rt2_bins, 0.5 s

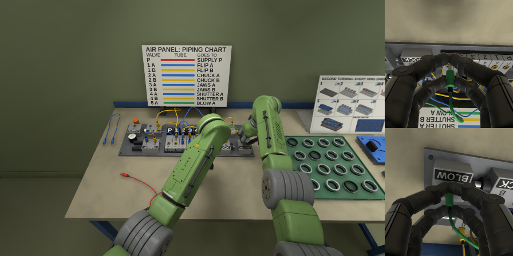R 684 -254 81, 22 4 -97, -18 98 0, 0, tips 18 -5 145, 18 5 145, -18 9 146, -18 -7 146. L 574 -56 148, 43 1 -90, 0 100 1, 0, tips 18 6 146, 18 -7 146, -18 -9 147, -18 15 147. Base. Head 0 46. Camera 112 -1 750, 70 0 -72, 0 -100 0

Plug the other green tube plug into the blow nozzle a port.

0 128 129 127 128 128 128 255 128 128 128 128 128 128 128 128 128 128 128 128 128 128 128 128 128 128 254 128 128 128 128 128 128 128 128 128 128 128 128 128 128 128 128 128
